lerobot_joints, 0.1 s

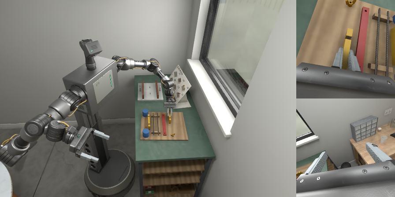R joints -27 79 74 133 -65 -5 -65, 460 -473 557, 93 21 -31, 21 -98 -1, 110. L joints 56 59 -88 82 -34 15 -136, 521 365 57, 25 -56 -79, -91 -41 1, 15. Torso joints 927. Base. Camera 853 -840 1229, -32 71 -62, 91 42 0
{"right_j1.pos": -27.3, "right_j2.pos": 79.0, "right_j3.pos": 74.2, "right_j4.pos": 133.4, "right_j5.pos": -64.9, "right_j6.pos": -4.7, "right_j7.pos": -64.7, "right_grip.pos": 100, "left_j1.pos": 55.8, "left_j2.pos": 59.4, "left_j3.pos": -88.2, "left_j4.pos": 82.5, "left_j5.pos": -33.8, "left_j6.pos": 15.3, "left_j7.pos": -135.8, "left_grip.pos": 14, "t1.pos": 926.8, "forward.pos": 0.0, "left.pos": 0.0, "turn_left.pos": 0.0}

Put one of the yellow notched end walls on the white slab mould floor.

{"right_j1.pos": -27.3, "right_j2.pos": 78.9, "right_j3.pos": 74.3, "right_j4.pos": 133.4, "right_j5.pos": -64.9, "right_j6.pos": -4.7, "right_j7.pos": -64.7, "right_grip.pos": 100, "left_j1.pos": 56.4, "left_j2.pos": 60.0, "left_j3.pos": -88.0, "left_j4.pos": 83.5, "left_j5.pos": -34.4, "left_j6.pos": 15.1, "left_j7.pos": -135.4, "left_grip.pos": 0, "t1.pos": 927.0, "forward.pos": 0.0, "left.pos": 0.0, "turn_left.pos": 0.0}
